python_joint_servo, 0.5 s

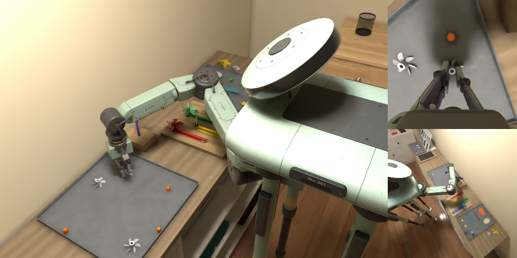R joints 42 107 -90 108 -74 85 -85, 687 106 32, 0 0 -100, -50 -87 0, 13. Torso joints 618. Base. Camera -98 742 1041, 44 -62 -65, -84 -54 -5
arm.servo_j([0.739, 1.862, -1.568, 1.889, -1.297, 1.483, -1.486])
arm.gripper.move(0.013)
torso.move(0.618)
base.move(0.000, 0.000, 0.000)

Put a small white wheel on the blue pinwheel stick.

arm.servo_j([0.842, 1.891, -1.501, 1.930, -1.251, 1.521, -1.532])
arm.gripper.move(0.000)
